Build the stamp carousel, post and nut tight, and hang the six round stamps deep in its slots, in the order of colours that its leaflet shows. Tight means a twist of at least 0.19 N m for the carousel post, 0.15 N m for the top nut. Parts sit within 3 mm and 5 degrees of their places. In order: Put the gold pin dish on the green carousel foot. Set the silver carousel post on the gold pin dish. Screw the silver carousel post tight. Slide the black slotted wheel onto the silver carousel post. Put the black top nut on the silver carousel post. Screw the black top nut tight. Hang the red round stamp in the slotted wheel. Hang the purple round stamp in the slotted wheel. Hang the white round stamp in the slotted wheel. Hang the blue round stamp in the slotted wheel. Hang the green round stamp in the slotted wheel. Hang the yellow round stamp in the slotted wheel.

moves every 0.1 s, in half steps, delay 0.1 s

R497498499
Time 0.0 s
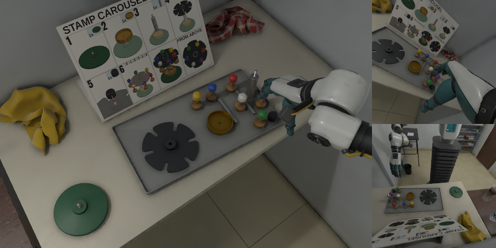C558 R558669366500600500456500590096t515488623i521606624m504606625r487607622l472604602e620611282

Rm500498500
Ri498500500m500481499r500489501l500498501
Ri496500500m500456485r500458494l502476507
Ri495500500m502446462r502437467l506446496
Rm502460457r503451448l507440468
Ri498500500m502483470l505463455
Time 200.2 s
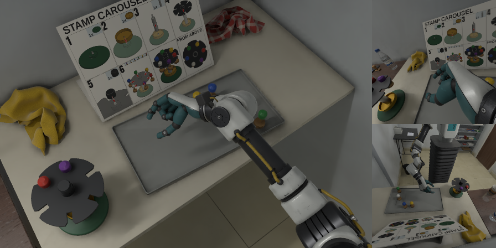C558 R487684368429561466457500591030t514516625i515578625m506544574r490540566l478539559e571658291

R597512543500520500500
R597514543501520497500
R596514542501522497500
R597518543502522499500
R598518542502520499500
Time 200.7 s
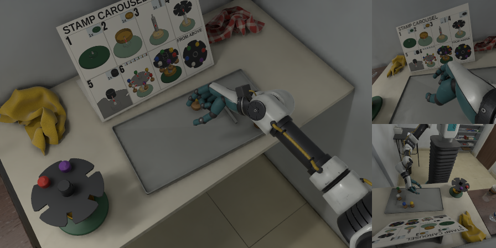C558 R512688380424562480475501597030t514516625i515578625m506544574r490540566l478539559e587648292

R600516544501520497500
R601512545501522497500
R599510547501522497500
R598510545501520497500
R595512544502520499500
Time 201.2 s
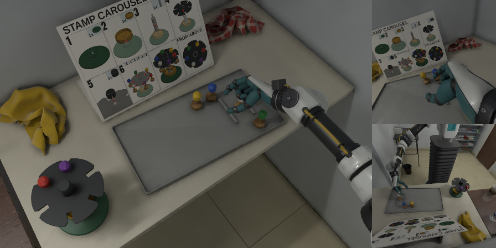C558 R537693392423563494493500600030t514516625i515578625m506544574r490540566l478539559e594640294

R581512537502518499500
R557508527501514497500
R534502515501508497500
R516500506
R506496501500502500500
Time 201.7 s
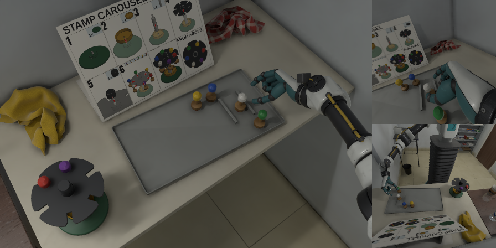C558 R555696401424564505506500600030t514516625i515578625m506544574r490540566l478539559e591638299

hold
hold
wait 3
R497494495
hold
R497494495
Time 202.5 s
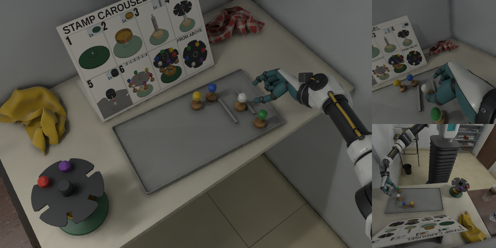C558 R556696402424564505507500600030t514516625i515578625m506544574r490540566l478539559e591638299

hold
hold
hold
R488508496
R478518496
R468526495
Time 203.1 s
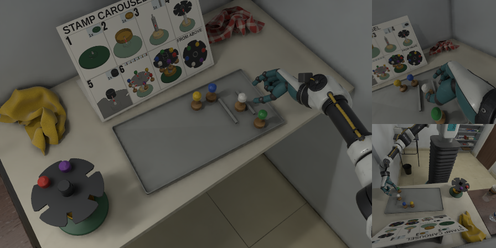C558 R556697402424564505507500600030t514516625i515578625m506544574r490540566l478539559e591638299

R466524499
R470520499
R477510498
R488504496
hold
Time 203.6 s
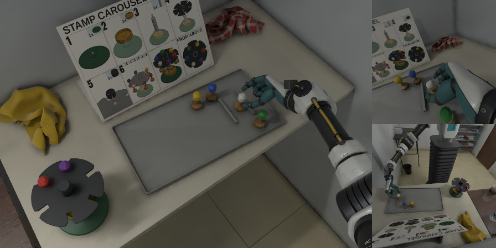C558 R549703402424564505507500600030t514516625i515578625m506544574r490540566l478539559e584643300

R497498495
hold
hold
hold
Rt500507500i500495500
R498496497t500513500i500488500
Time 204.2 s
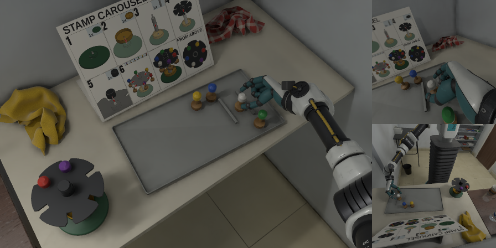C558 R548704402424564505507500600029t514516625i515577625m506544574r490540566l478539559e583643300

Rt500512500i500488500
R496494498t500511500i500488500
Rt501503499i501497499
Rt501509497i501492497m500500498r500500498l500500498
R497494495t502515495i502486495m500500497r500500497l501500497
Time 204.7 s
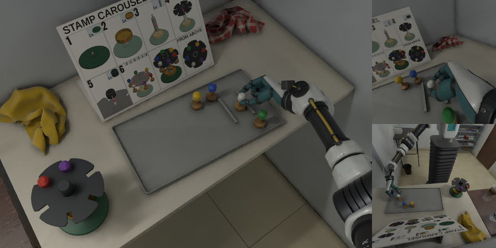C558 R548704402424564505507500600011t515528625i516566625m506544574r490540566l478539559e583643300

R498492497t502516495i502485496r500500497
R499482496i502485496m500500497r500500497l501501497
R498470497m500500497r500500497
R498466497m500500497r500500497l500500498
R498468497m500500497r500500497l500500498
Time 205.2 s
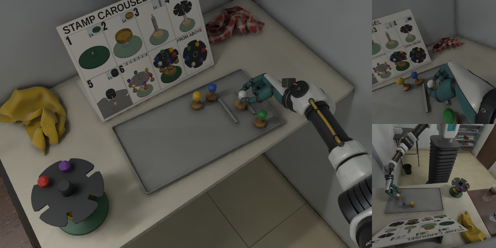C558 R548700402424564505507500600009t515530624i515565625m506544570r490540561l479540555e585643299

R498476497
R497486495m500500497r500501498l500501498
hold
Rt501515495m500500497r500501498l500501498
hold
hold
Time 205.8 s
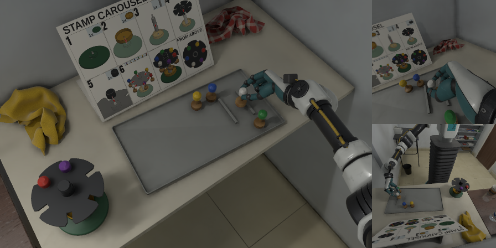C558 R548697402424564505507500600009t515530624i515565625m506544565r490541557l478541552e588642298

R477492484500496500500t501515496i503484495m500501498r499502499l500501500
R454488468500492500500
R429482452500486500500
R413478443500482500500
R408480439500480500500
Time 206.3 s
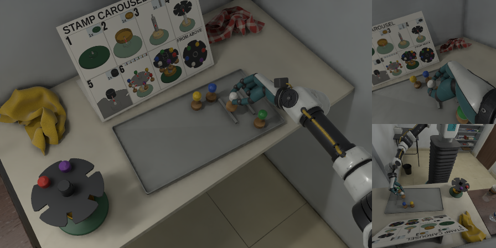C558 R538695395423564500500500600010t515530624i516565625m506545562r490543556l478542551e591643295

R407484437500480500500
R406484440500480500500
R408482442500480500500
R406480443500478500500
R404480440500478500500
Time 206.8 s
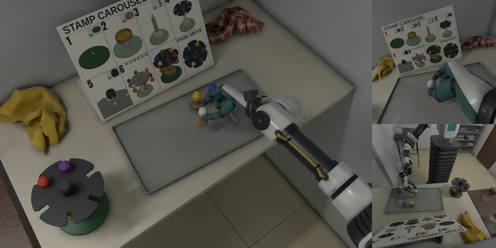C558 R515692380425565487483500599010t515530624i516565625m506545562r490543556l478542551e589649289

R404480440500480500500
R406480440500480500500
R406478443501480502500
R409480443500480500500
R406482443500480500500
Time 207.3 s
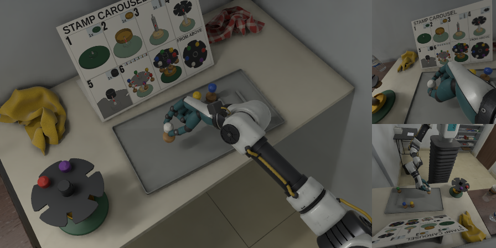C558 R492687366428565474466499594010t515530624i516565625m506545562r490543556l478542551e578658286

R404482440500478500500
R401480439500478500500
R401480439500480500500
R406480443500480500500
R414482447500482500500
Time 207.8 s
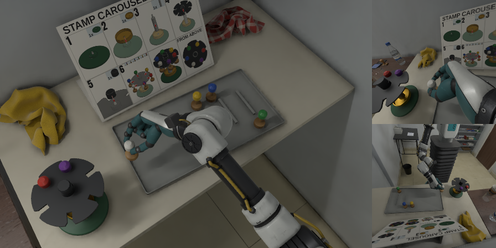C558 R468684351434565462450500586010t515530624i516565625m506545562r490543556l478542551e557667281

R432484459500486500500t503515496
R452488468500490500500
R475492481500494500500
R491496490
hold
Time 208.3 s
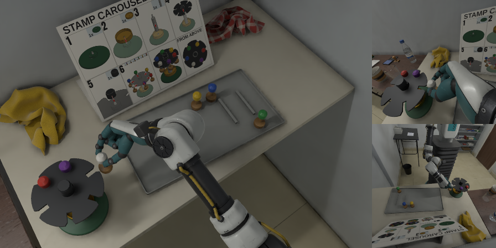C558 R455681343438565455442500581010t516530624i516565625m506545562r490543556l478542551e542669278

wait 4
R501498497
hold
hold
hold
R490494482
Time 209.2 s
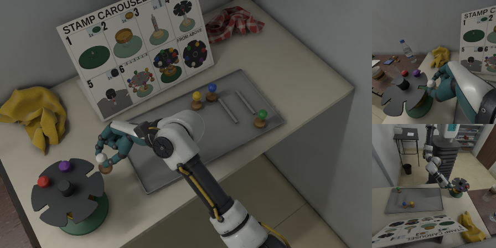C558 R455681342438564455441500581010t516530624i516565625m506545562r490543556l478542551e541669278

R480494467
R470496460
R468500466
R465502480
R466502496
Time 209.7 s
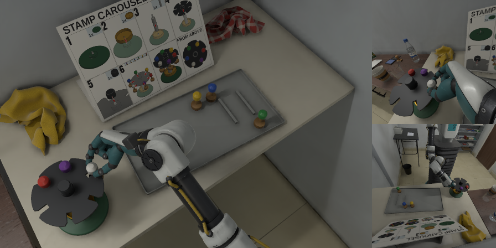C558 R450681336438564455442500581010t516530624i516565625m506545562r490543556l478542551e536671272

R462500509
R458498516
R453498512
R452500504
R462504494
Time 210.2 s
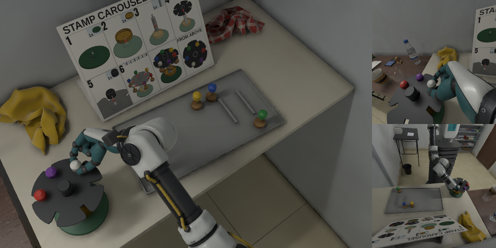C558 R439682338438564455441500581010t516530624i516565625m506545562r490543556l478542551e526668273

R476504492
R487502492
R493502493t500515495
R496502493
hold
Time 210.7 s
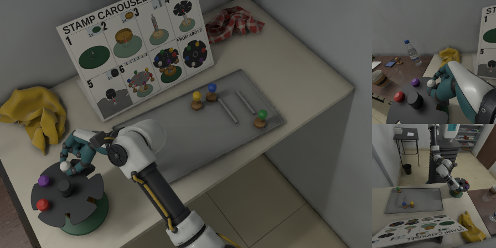C558 R434683338438564455441500581010t517530624i516565625m506545562r490543556l478542551e521667273

hold
hold
R500502493t499514496
R500500490
hold
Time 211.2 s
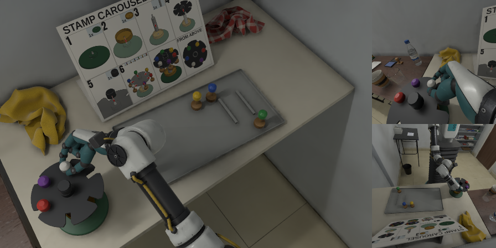C558 R434683338438564455442500581010t516530624i516565625m506545562r490543556l478542551e521667273

hold
hold
Rt500507498i501492498
Rt500499500i500499500
Rt500497500i500502500
Rt500495500i500503500
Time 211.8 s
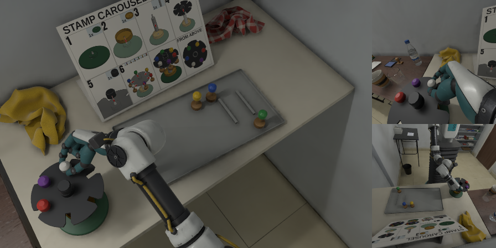C558 R434683337438564455442500581010t516531624i516567626m506545562r490543556l478542551e521667272

Rt499487501i500509500m500499503r500499502l500499501
Rt499484501i500511500m500499506r500497503l501498505
Rt498484500i499511499r500498506l500499503
Rt497488500i499508499m500500506r500499504l501499505
Rt497492500i499500500m500500506l501499504
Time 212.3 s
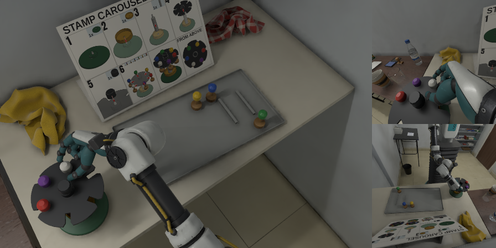C558 R434683337438564455441500581030t517517624i516579625m506544567r490540559l478540555e521667272

Rt496495500i500496501m500500505r500500502
Rt496497500m500500503r500500502l500499502
Rt495499500r500500502
Rr500500502l500500501
Rt495501500r500500502
Rt495501500r500500502
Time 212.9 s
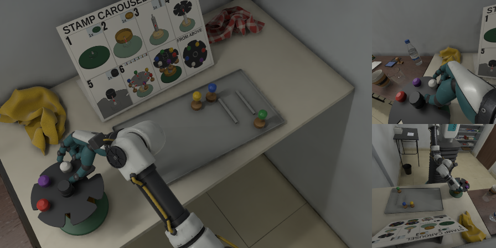C558 R434683337438564455442500581034t516512624i515577626m506544574r490540565l478539559e521667272

Rt495502500
R507490503t495503500
R515470512t494503500
R532458526501502502500t496503500
R556464537501508502500t501502500
R576484545500516500500t504501500
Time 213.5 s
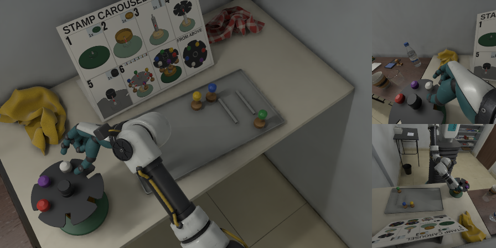C558 R438678341437564456442500582030t511516624i515577626m506544574r490540566l478539559e523667275

R590498550500520500500
R595508554499524503500
R594516560499524503500
R593520563499524503500
R592520565499524503500
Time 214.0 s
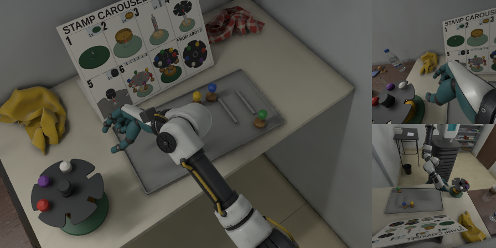C558 R461679355429563468459500591029t515516625i515577626m506544574r490540566l478539559e544668280

R594522564499526503500
R592522561501526502500
R595522562501526502500
R599520564501526502500
R599518564501524502500
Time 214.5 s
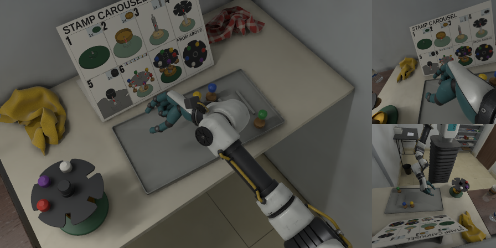C558 R482685371423562483477499597029t515516625i515577626m506544574r490540566l478539559e564664285

R597522562499524503500
R596522560499526503500
R598522559498526501500
R594518560500526500500
R589518560501526502500
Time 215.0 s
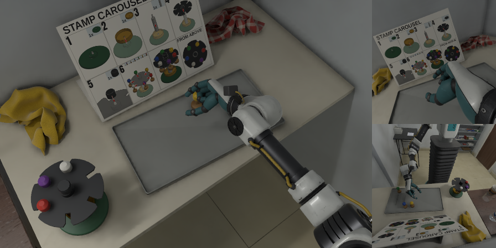C558 R509691390420560501501500600029t515516625i515577626m506544574r490540566l478539559e577657289

R587516562501526502500
R589514560501524502500
R577512554500520500500
R560510539500516500500
R537504523500512500500
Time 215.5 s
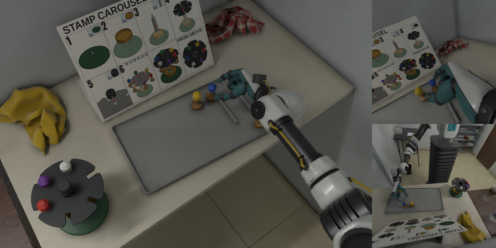C558 R531696405421559517520500598029t515516625i515577626m506544574r490540566l478539559e579652294

R518500509
R507498503
hold
hold
hold
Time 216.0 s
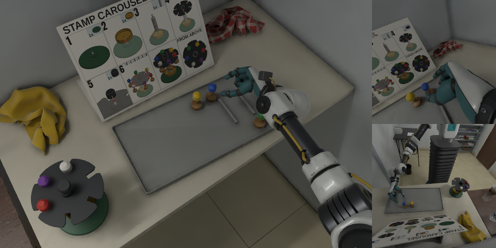C558 R535697408422559520524500597029t515516625i515577626m506544574r490540566l478539559e578650296

hold
hold
R497494495
hold
R497494495
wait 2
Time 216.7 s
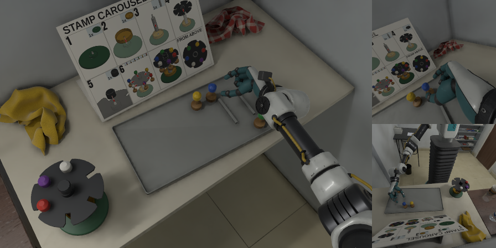C558 R534697408422559520524500597029t515516625i515577626m506544574r490540566l478539559e578650296

hold
R488508503
R475518510
R462522511
R460522508
R467518505
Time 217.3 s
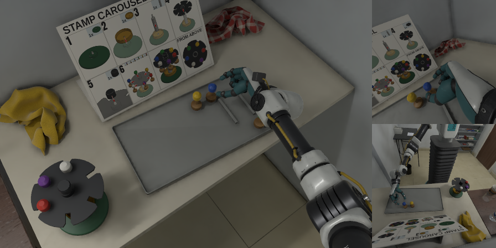C558 R531700410421559520524500597029t515516625i515577626m506544574r490540566l478539559e571651298

R478510503
R490502500
hold
hold
hold
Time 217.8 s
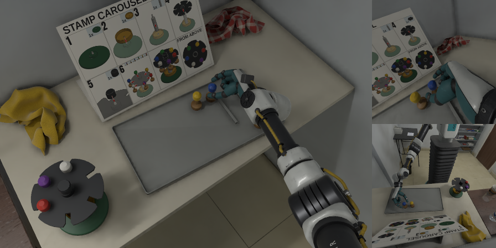C558 R526704411422559520524500597029t515516625i515577626m506544574r490540566l478539559e565651301

hold
R499496496
R501496494
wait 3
R501492497t500506500i500493500
R502490496t500512500i500487500
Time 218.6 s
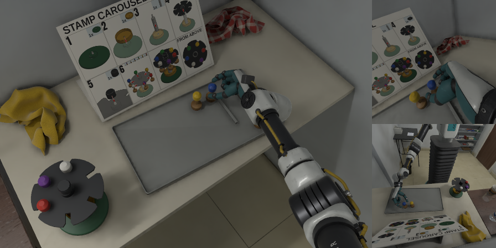C558 R526704411422559520524500597029t515517625i515577626m506544574r490540566l478539559e565652301

Rt500512500i500486500
Rt500511500i500493500
R499494496t500504500i500494500
Rt500503499i501493498
Rt501508497i502486496m500500498r500500498l501500498
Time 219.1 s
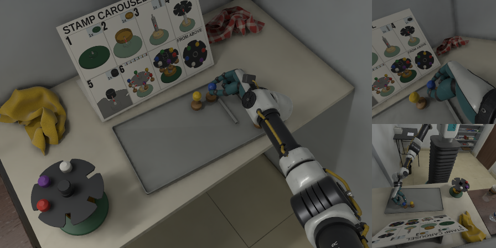C558 R527703411422559520524500597011t515528625i515565627m506544574r490540566l478539559e566651300

R499492496t502516495i503482494m500500497r500500497
R498484497t502518494m500500497r500500497l501500497
R498474497m500500497r500500497
R498468497i503484494m500500497r500500497l501500498
R499466496m500500497r500500497l500500498
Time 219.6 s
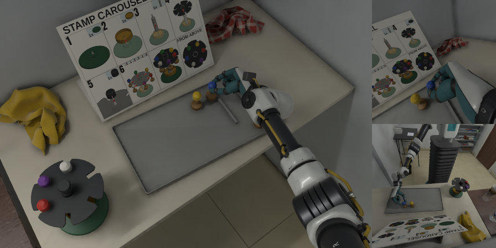C558 R526701411422559520524500597010t515528624i515562626m506544571r490540563l479539556e567652300

R499474496
R499482496m500500497r500501497l500500498
hold
Rm500500497r500501498l500501498
hold
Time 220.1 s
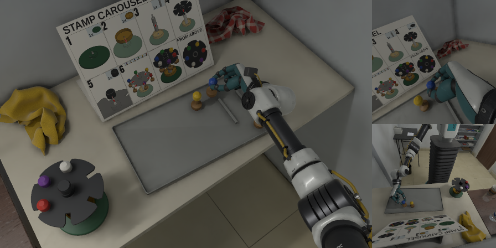C558 R527697411422559520524500597010t515528624i516562625m506544566r490540559l479539553e569652299

Rm500501497r500501498l500501498
hold
R499482496
R499456496r499502499l500501499
R488432486500496500500
R473418470500490500500
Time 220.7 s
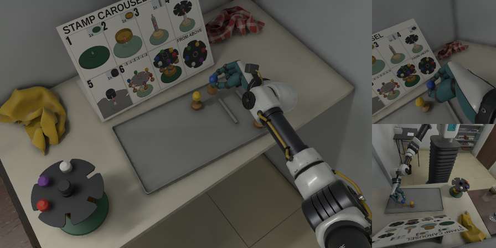C558 R526692411422559519524500597011t515528624i516562625m507545563r490543556l478541551e571652298

R455426451500484500500
R439450435500478500500
R426474427500474500500
R421488423500472500500
R419494420499470503500
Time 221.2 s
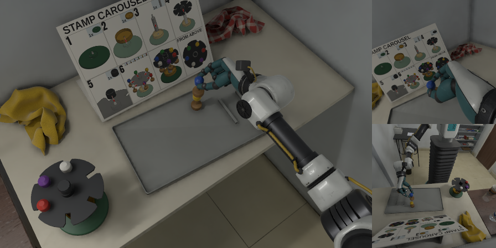C558 R513680397420559507508500600011t515528624i516562625m507545563r490543556l478542550e579652294

R417494421499470503500
R420496424500470500500
R419496427500472500500
R422496424500472500500
R425498421500472500500
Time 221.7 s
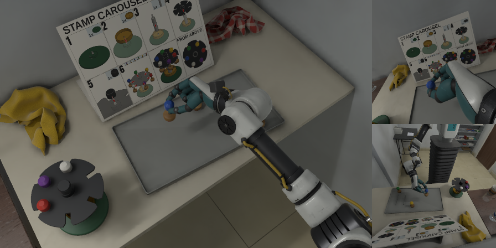C558 R493680377420559487483500599011t515528624i516562625m507545563r490543556l478542550e575657289

R425498418500470500500
R421498418500470500500
R416498422500472500500
R416500426500472500500t503517495
R420500428500472500500
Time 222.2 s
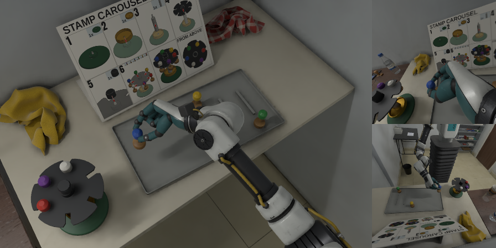C558 R475680359425559469462500592011t515528624i516562625m507545563r490543556l478542550e564665283

R426498429500472500500
R436496437500476500500
R451494453500482500500
R468496471500488500500
R484498484
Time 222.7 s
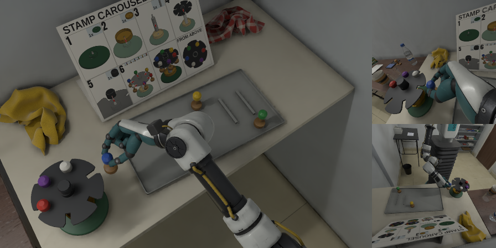C558 R458680342434559454442500582011t516528624i516562625m507545563r490543556l478542550e548669278

hold
R499498496
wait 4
R499498498
hold
hold
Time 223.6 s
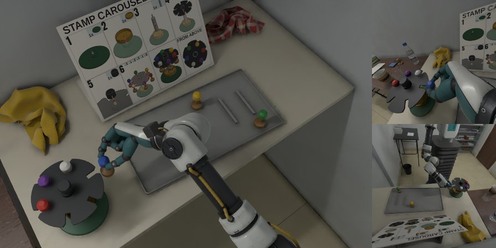C558 R456680341434559453441500581011t516528624i516562625m507545563r490543556l478542550e546669278

hold
R484498487
R470498474
R462500468
R461502471
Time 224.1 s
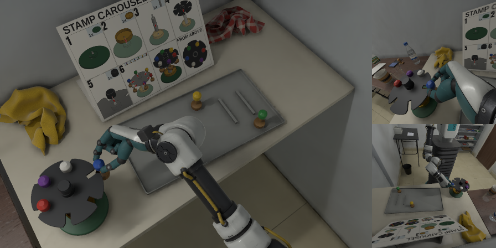C558 R453681338434559453441499581011t516528624i516562625m507545563r490543556l478542550e543670276

R462502487500496500500
R462502501500492500500
R460500515500488500500
R456500520500486500500
R454498517500484500500
